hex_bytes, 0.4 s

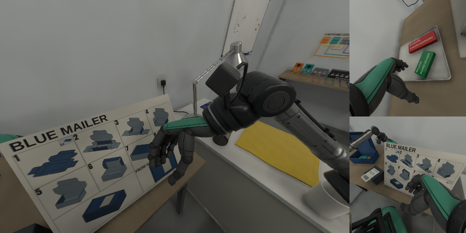R -18 230 134, -34 80 -49, -71 12 70, 40, tips 15 19 124, 21 75 125, 4 74 125, -12 75 122, -28 77 109. L -522 366 236, -17 99 1, -27 -4 -96, 92, tips 15 7 124, 21 -101 125, 3 -100 126, -12 -101 122, -27 -100 105. Base. Camera 1204, 1 58 82, 100 -2 0

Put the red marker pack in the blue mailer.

80080080080080080094B8008008008008008008008008008008008008008008009964697CB8C1775A6F0BA800800800800800800800800800800800800800800800800800800
